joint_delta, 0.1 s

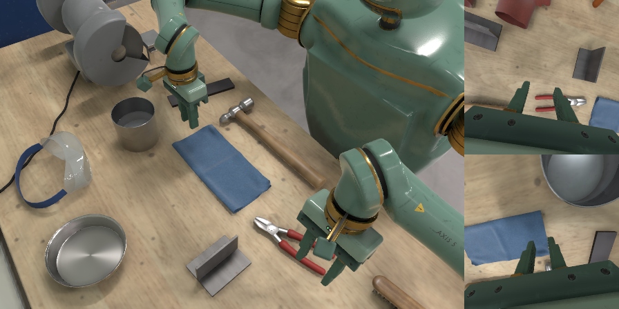R joints 108 58 -82 121 -118 115 27, 445 -231 63, 1 9 -100, -2 -100 -9, 24. L joints 102 48 -63 115 138 -137 -62, 504 219 131, 26 -1 -96, 4 -100 2, 45. Torso joints 225. Camera 779 352 747, -39 -50 -78, -78 62 0

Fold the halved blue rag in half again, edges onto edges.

R495500499502498496503500 L501499499500500500502500
